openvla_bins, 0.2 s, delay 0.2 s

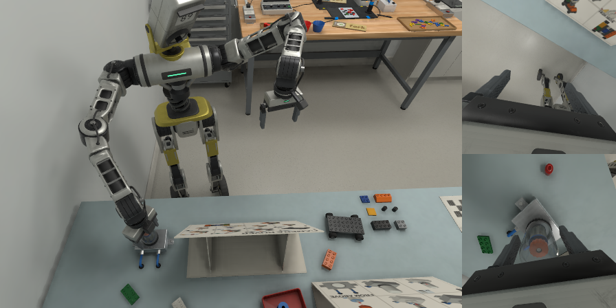R -295 286 906, 1 63 78, 41 -71 57, 79. L 166 -114 884, 1 63 77, -96 22 -17, 110. Base. Camera 958, -1 -63 -77

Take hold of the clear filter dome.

129 128 127 127 105 99 97 128 128 128 128 128 128 255 128 128 128
